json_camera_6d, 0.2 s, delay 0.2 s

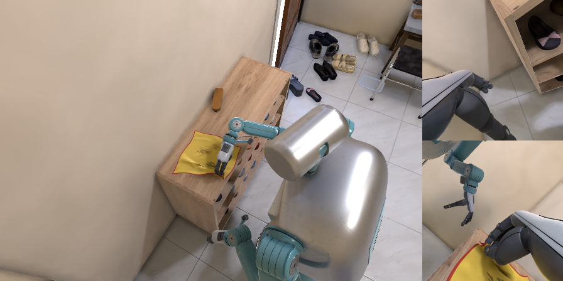R 47 143 1315, -16 84 53, -43 42 -80, 0, tips 16 42 122, 21 56 124, 4 57 124. L 61 441 1265, 27 54 80, 94 2 -33, 96, tips 15 12 123, 21 -106 124, 4 -106 125. Camera 1853, -7 -52 -85
{"right": {"position": [0.047, 0.143, 1.315], "rotation": [0.886, 0.358, -0.293, -0.433, 0.417, -0.799], "gripper": 0.000, "thumb": [0.016, 0.042, 0.122], "index": [0.021, 0.056, 0.124], "middle": [0.004, 0.057, 0.124]}, "left": {"position": [0.061, 0.441, 1.265], "rotation": [0.189, -0.843, 0.503, 0.945, 0.017, -0.328], "gripper": 0.096, "thumb": [0.015, 0.012, 0.123], "index": [0.021, -0.106, 0.124], "middle": [0.004, -0.106, 0.125]}}

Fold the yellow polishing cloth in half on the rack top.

{"right": {"position": [0.074, 0.100, 1.339], "rotation": [0.886, 0.360, -0.294, -0.393, 0.246, -0.886], "gripper": 0.000, "thumb": [0.017, 0.047, 0.121], "index": [0.021, 0.051, 0.122], "middle": [0.004, 0.056, 0.124]}, "left": {"position": [0.061, 0.441, 1.265], "rotation": [0.192, -0.842, 0.504, 0.944, 0.018, -0.328], "gripper": 0.096, "thumb": [0.015, 0.012, 0.123], "index": [0.021, -0.106, 0.124], "middle": [0.004, -0.106, 0.125]}}
